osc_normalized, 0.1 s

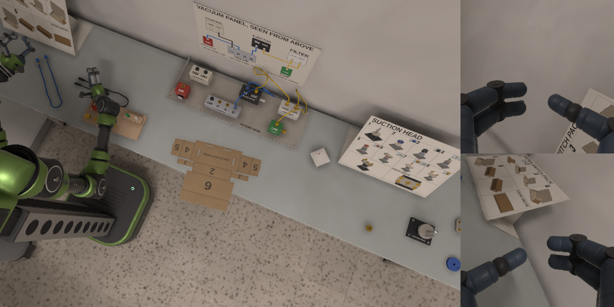R 571 63 101, 70 71 12, 26 -41 88, 22, tips 0 -20 129, 12 19 130, -12 19 130. L 534 249 323, 84 -16 51, 46 -29 -84, 23, tips 0 20 130, 12 -20 131, -12 -19 131. Base. Camera 170 -807 1438, 21 8 -97, 38 -92 0

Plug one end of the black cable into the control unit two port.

[-0.007, 0.026, -0.011, -0.127, -0.099, 0.095, 0.65, 0.000, 0.000, 0.000, 0.000, 0.000, 0.000, 0.000, 0.000, 0.000, 0.000, 0.000, 0.000, 0.000, 0.000, 0.000, 0.64, 0.000, 0.000, 0.000, 0.000, 0.000, 0.000, 0.000, 0.000, 0.000, 0.000, 0.000, 0.000]
